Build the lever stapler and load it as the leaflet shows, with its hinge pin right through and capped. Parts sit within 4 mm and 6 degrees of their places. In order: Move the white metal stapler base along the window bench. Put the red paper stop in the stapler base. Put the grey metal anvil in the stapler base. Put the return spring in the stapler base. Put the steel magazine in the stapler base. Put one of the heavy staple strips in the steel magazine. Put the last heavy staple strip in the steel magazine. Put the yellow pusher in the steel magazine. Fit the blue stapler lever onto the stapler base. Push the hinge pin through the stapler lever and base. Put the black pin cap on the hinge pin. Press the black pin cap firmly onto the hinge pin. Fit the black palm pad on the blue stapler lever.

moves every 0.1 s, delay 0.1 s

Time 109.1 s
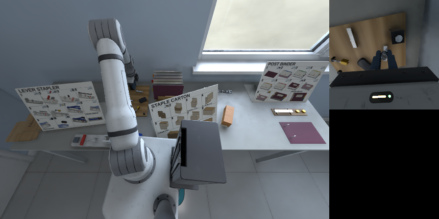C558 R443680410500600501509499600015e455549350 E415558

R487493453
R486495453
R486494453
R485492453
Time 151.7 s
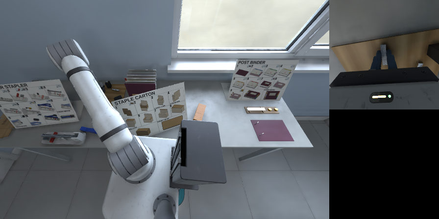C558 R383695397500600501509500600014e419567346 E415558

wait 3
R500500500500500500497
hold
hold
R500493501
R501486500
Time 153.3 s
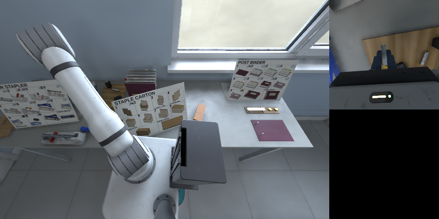C558 R379677379500600501509499600012e420548331 E415558

R479494463
R479493464500498500500
R479495463
R479496462499498500500
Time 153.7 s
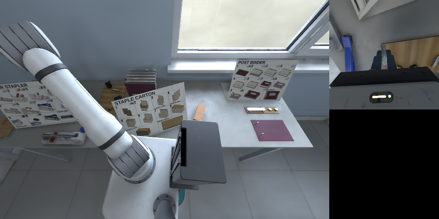C558 R370674363500600501506499600012e415544321 E415558

R479497462499498500500
R479496463500498500500
R478496465
R474497468499499500500
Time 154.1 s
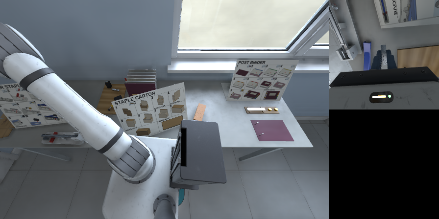C558 R360672345500600501503499600012e410542312 E415558

R468500472
R464503473
R464503474500500500500
R465501476
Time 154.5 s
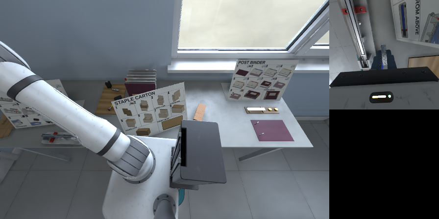C558 R347673334500600500503500600012e403546306 E415558

R464501478
R463501479
R466502480
R471502482
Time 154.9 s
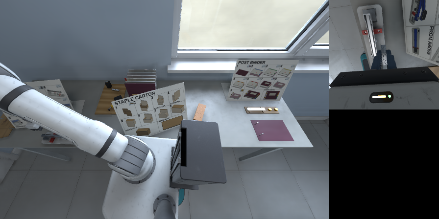C558 R331673325501600500502500600012e395553300 E415558

R478506488
R485510493
R488511495
R490511496
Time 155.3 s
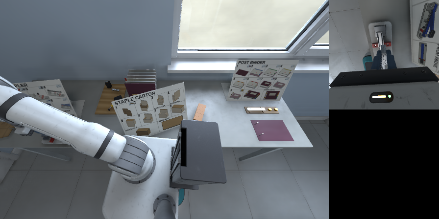C558 R322677320500600500503500600012e390559298 E415558

R494509497
R497506498
hold
hold
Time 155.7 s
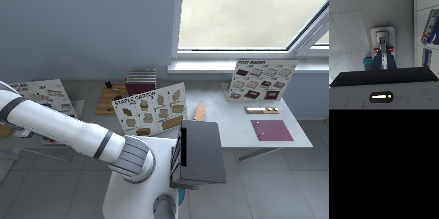C558 R320680319500600500503500600012e388561298 E415558

hold
R500501500
hold
R499502499
hold
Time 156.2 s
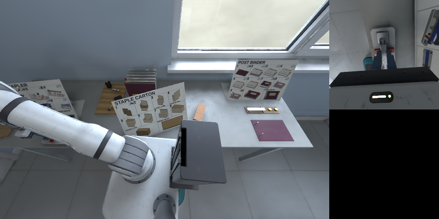C558 R320681319500600500503500600012e388562298 E415558

R499501499
R499501499
R500501500500499500500
R500500500
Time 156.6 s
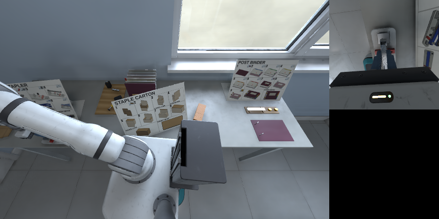C558 R320681318500600500502500600012e388562298 E415558

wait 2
R500500500
R500501500
R500503500
R500504500
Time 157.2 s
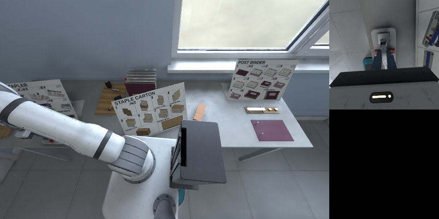C558 R319682318500600500502500600012e387563298 E415558

R500503500
R500502500
hold
hold
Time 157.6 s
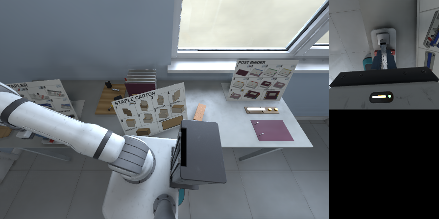C558 R319683318500600500502500600012e387564298 E415558

hold
R500501500
R500502499
R501502499
R501502500
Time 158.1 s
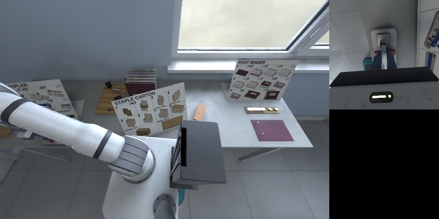C558 R319684318500600500502500600012e387564298 E415558

R501503500
hold
hold
hold
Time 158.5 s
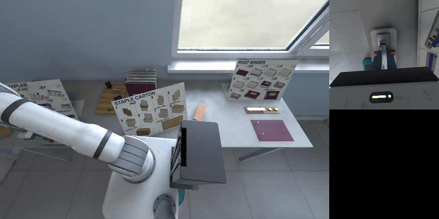C558 R320685318500600500502500600012e387564298 E415558

R500500500
hold
hold
R499500500
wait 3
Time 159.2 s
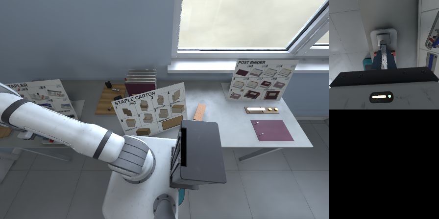C558 R319685318500600500502500600012e386565298 E415558

R500500500500500500514
hold
hold
hold
hold
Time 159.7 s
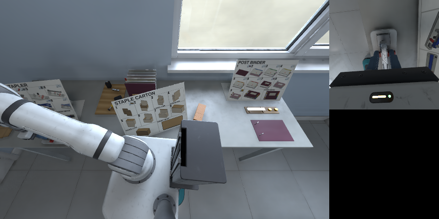C558 R319685318500600500502500600026e386565298 E415558

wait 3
R500498500
R500496500
R501492500
R503489500500500500504
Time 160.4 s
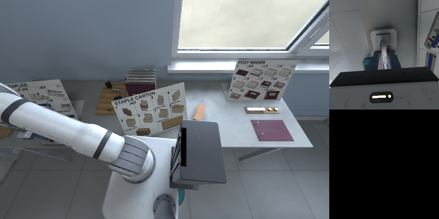C558 R319683318500600500502500600026e387564298 E415558

R506486501
R510485501500500500503
R513486501
R514487501
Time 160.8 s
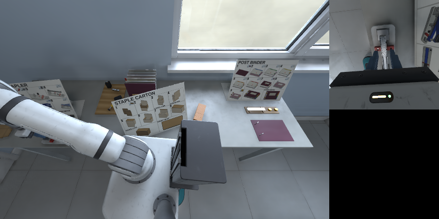C558 R323677319500600500502500600029e390558298 E415558

R512489501
R508492501
hold
hold
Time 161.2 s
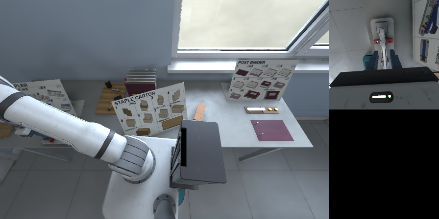C558 R326674319500600500502500600029e393554298 E415558

hold
R507500504500501500500
R515500509
R525499516500501500500
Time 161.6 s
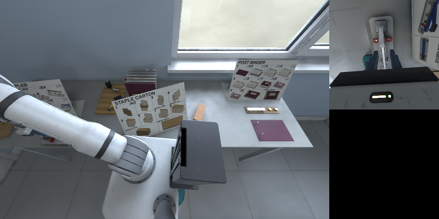C558 R330674321500600500503500600029e395552299 E415558

R533498521500502500500
R539499524500502500500
R541499525500502500500
R541497525500503500500
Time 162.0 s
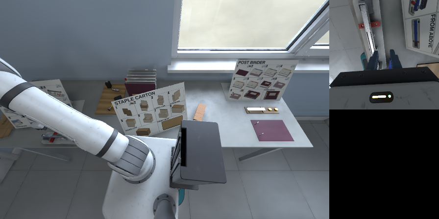C558 R345674331500600500505500600029e402546305 E415558

R540496526
R537496529500502500500
R534499534500503499500
R528502539501503499500
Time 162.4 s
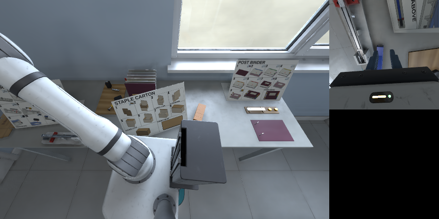C558 R361673343500600500509500600029e411541312 E415558

R523504543501503500500
R520504543500503500500
R520503543500503500500
R520501543500503500500
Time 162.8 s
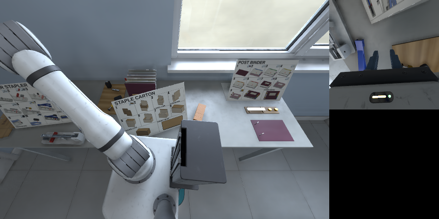C558 R371674362499600500514500599029e416544322 E415558

R522501543500503499500
R523503542501503499500
R523504542501503500500
R521506542500503500500
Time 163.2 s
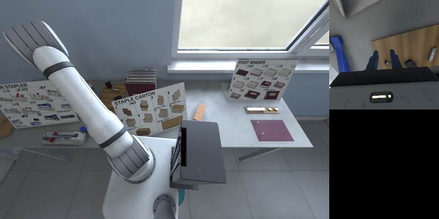C558 R381675380500600500518500598029e421548332 E415558

R520507543500502500500
R519509543
R518510544501501500500
R517509544
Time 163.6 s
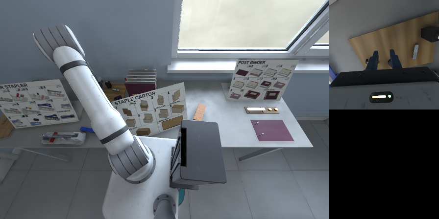C558 R390680401500600500521500598029e426556343 E415558

R517508543
R516509541
R515511537
R510512527
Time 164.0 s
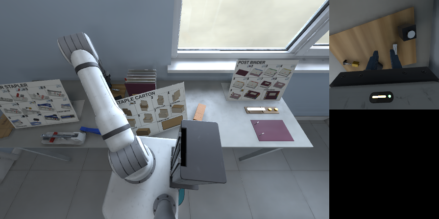C558 R396683416500600500521500598029e430566352 E415558

R506512516
R502513507
R500514503
R499511501
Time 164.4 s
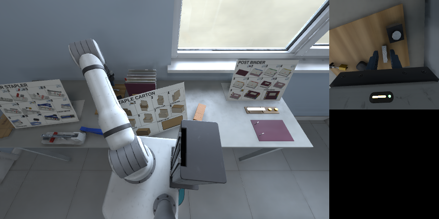C558 R397689421500600500521500598029e430572356 E415558

R500507501
hold
R500501500
hold
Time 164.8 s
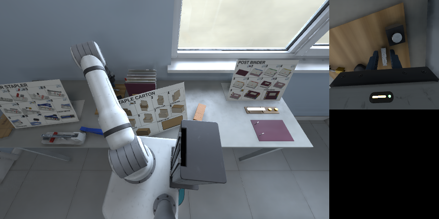C558 R397691421500600500521500598029e430574356 E415558

hold
R500502499500500500503
R500504499500500500496
R500507499
R499509500500500500496
